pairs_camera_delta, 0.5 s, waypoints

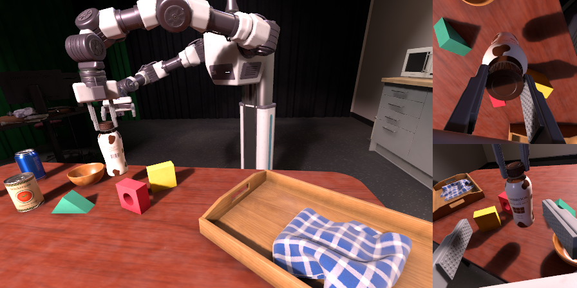R -377 -112 770, 40 51 -76, -92 18 -35, 95. L -343 -50 623, 5 93 35, 82 -24 51, 40. Camera 373, -5 -93 -35

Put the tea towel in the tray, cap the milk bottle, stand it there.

R: position x=-1 y=-12 z=-5 rotation rx=+0.1 ry=+0.1 rz=+0.1 | L: position x=-1 y=-13 z=-5 rotation rx=+0.0 ry=-0.6 rz=-0.2 grip=-9
